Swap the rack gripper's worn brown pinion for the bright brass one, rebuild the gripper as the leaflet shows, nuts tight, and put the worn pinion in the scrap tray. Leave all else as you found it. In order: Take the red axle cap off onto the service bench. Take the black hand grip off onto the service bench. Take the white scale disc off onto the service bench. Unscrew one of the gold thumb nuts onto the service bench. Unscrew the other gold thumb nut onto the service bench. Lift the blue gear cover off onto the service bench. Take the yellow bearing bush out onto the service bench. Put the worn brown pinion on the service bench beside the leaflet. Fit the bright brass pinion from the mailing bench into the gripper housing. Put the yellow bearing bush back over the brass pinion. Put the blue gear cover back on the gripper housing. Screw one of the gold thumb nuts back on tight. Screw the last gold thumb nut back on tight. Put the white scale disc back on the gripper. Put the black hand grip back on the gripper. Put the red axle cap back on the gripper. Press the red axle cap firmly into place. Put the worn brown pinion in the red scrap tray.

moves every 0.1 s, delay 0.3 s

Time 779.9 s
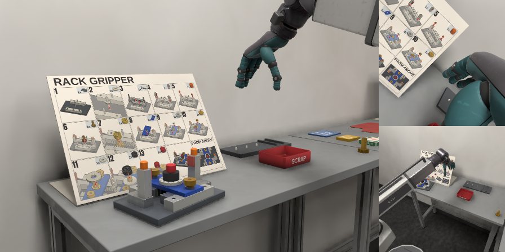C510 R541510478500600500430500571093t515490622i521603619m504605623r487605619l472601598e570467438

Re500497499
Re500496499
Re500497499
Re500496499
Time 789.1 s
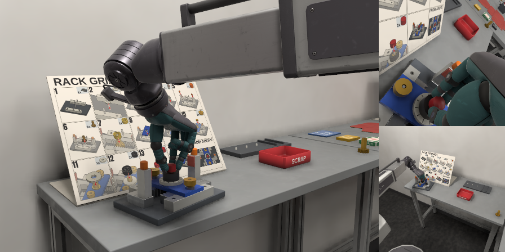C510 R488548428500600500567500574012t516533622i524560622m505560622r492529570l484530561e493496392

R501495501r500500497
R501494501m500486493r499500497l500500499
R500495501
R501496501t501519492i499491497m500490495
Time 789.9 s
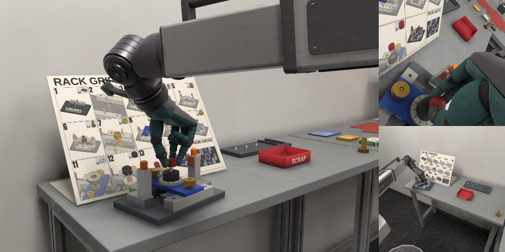C510 R488546428500600500567500574012t515534622i524560622m506561623r492528564l483531556e492493392

hold
hold
hold
R503490504t502516494i499494498m500491496
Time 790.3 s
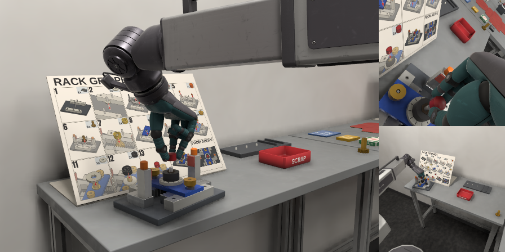C510 R488543428500600500567500574012t515534622i524560622m506561623r492528564l483531556e493491392

R507479509t502514495i499495499m500492497
R516478519t502512496m500493497
R524486529t501511497i499496499m500494498
R532497537t501510497i499497499
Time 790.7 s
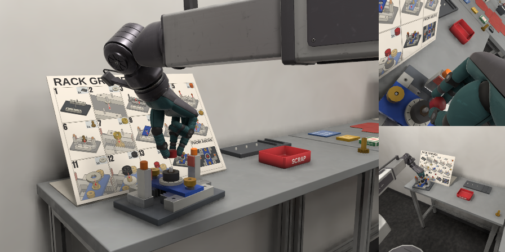C510 R488540429500600500567500574012t514533622i523560622m506561622r492528564l483531556e493489392

R535506542501500500500m500495498
R536512542t502512496
R535516540t502513496i500496499m500494498
R534518539t502514495i499495499m500493497
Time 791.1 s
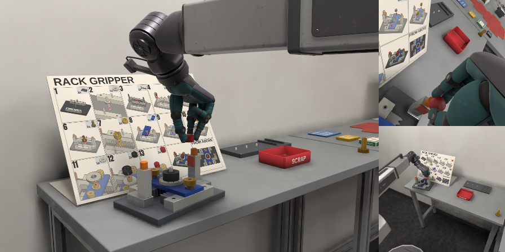C510 R499535441500600499567501574013t514532622i523560622m506561623r492528564l483531556e501484401

R533519540t501513496
R534520540t501512496
R536521541
R537522541
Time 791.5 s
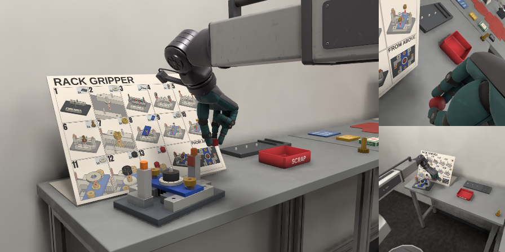C510 R512541456500600500567500574013t515533622i524561623m506562623r492528564l483531556e513489415

R535524539
R531528534
R526532528
R516529518
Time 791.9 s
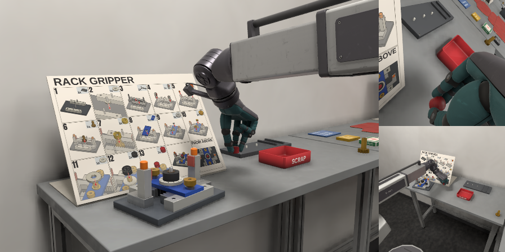C510 R528551475500600500567500574013t515533622i523560622m506561623r492528564l483531556e525497430

R506523509
R501515503
R500510501501500500500t501508497i500497499m500496498
R500505500r500501499l501500501
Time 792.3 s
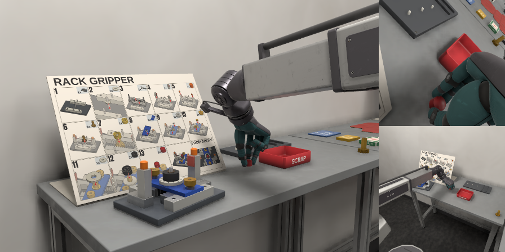C510 R537563485500600500567500574013t515533622i523560622m506561623r492528564l483531556e534507440

hold
R499502500t501510497m500495498
Rt500511497i499496499m500494498
Rt500508497m500495498
